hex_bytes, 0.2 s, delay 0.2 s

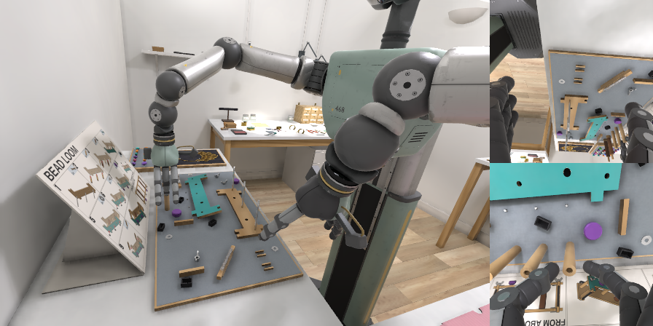R -216 363 653, 0 100 0, 32 0 -95, 28, tips 0 -24 145, 23 103 129, 0 22 146, -23 103 129. L 136 287 389, -13 91 39, -95 0 -32, 126, tips 0 76 145, 23 -74 147, 0 -74 147, -23 -74 147. Camera 456, 3 37 93, 100 -9 0

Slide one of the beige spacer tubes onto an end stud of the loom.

8047FC810800800800C7D800800800800800800800800800800800800800800800800800800000800800800800800800800800800800800800
